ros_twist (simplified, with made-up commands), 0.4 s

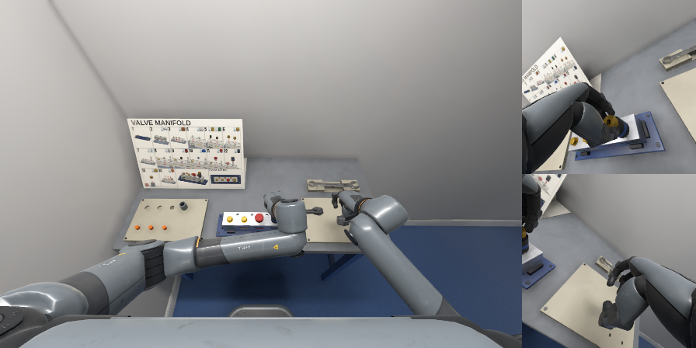R 433 -271 147, -1 0 -100, 100 1 -1, 16, tips 17 24 107, 26 69 109, 6 44 75, -13 40 66. L 448 -59 124, 1 1 -100, -95 -31 -1, 21, tips 17 -28 123, 25 -65 124, 6 -66 125, -13 -40 63. Base. Head 0 52. Camera 125 -1 752, 62 0 -78, 0 -100 0

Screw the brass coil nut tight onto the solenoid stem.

right_twist: {linear: {x: 0.000, y: 0.000, z: 0.000}, angular: {x: 0.00, y: 0.00, z: 0.00}}
right_gripper: {position: 0.016}
right_thumb: {thumb_x: 0.000, thumb_y: 0.000, thumb_z: 0.000}
right_index: {index_x: 0.000, index_y: 0.000, index_z: 0.000}
right_middle: {middle_x: 0.000, middle_y: 0.000, middle_z: 0.000}
right_ring: {ring_x: 0.000, ring_y: 0.000, ring_z: 0.000}
left_twist: {linear: {x: -0.003, y: 0.002, z: -0.001}, angular: {x: -0.01, y: 0.01, z: -2.07}}
left_gripper: {position: 0.005}
left_thumb: {thumb_x: 0.001, thumb_y: -0.012, thumb_z: -0.005}
left_index: {index_x: 0.000, index_y: 0.005, index_z: -0.001}
left_middle: {middle_x: 0.000, middle_y: 0.006, middle_z: -0.001}
left_ring: {ring_x: 0.000, ring_y: 0.000, ring_z: -0.010}
cmd_vel: {linear: {x: 0.000, y: 0.000}, angular: {z: 0.000}}
head: {pan: 0.00, tilt: 0.00}
